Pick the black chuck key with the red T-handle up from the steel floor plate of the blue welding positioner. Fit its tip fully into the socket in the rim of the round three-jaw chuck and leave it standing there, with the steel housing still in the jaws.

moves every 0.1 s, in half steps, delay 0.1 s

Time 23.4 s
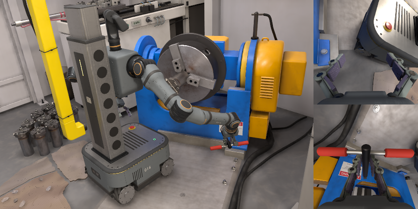C526 R585742608503590544401509488021e518665551 L421751716542565437451458424106e348660714

R588398532507474475500
R585396531506474474500
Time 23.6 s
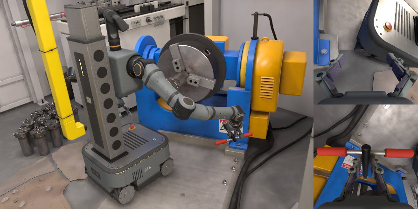C526 R592732611505588546403516480021e521662552 L421751716542565437451458424106e348660714

R579394530508474473500
R578390531508476473500
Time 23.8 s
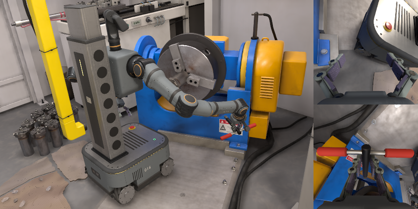C526 R598723614508587549407524472021e524660552 L421751716542565437451458424106e348660714

R574388529508476470500
R570384531510476469500
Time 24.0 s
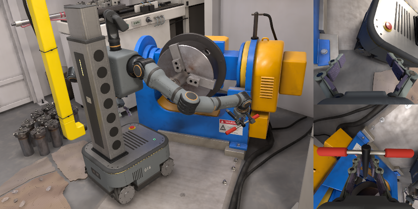C526 R602715616510586551411530467021e525658553 L421751716542565437451458424106e348660714

R566384532510476466500
R562384533510476466500
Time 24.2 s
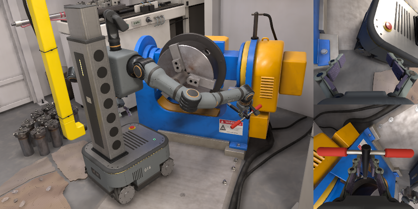C526 R607705619514583554417540461021e528655553 L421751716542565437451458424106e348660714

R557382533509476464500
R550382533509476464500
